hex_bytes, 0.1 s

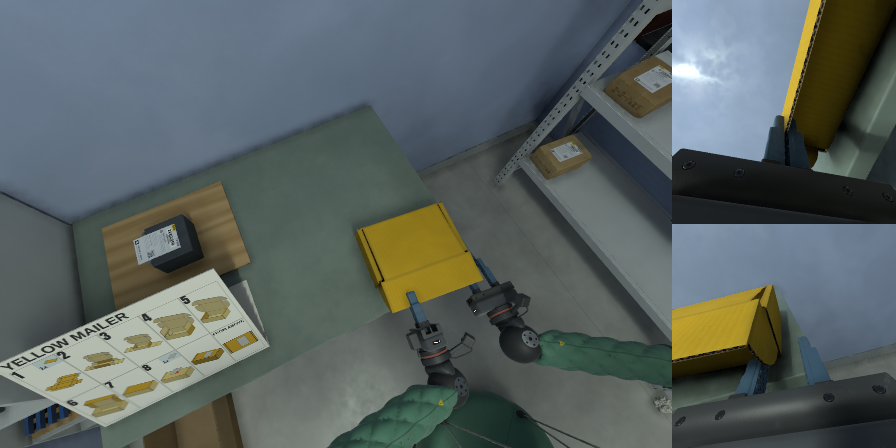R 341 819 222, -33 14 93, 94 0 33, 36. L 160 769 133, -32 -10 94, -3 100 9, 2. Base. Camera 1655, -3 92 39, 100 3 0

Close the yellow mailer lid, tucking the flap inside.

7FC7CA808800800800D5F800800800800800800FEF800800800
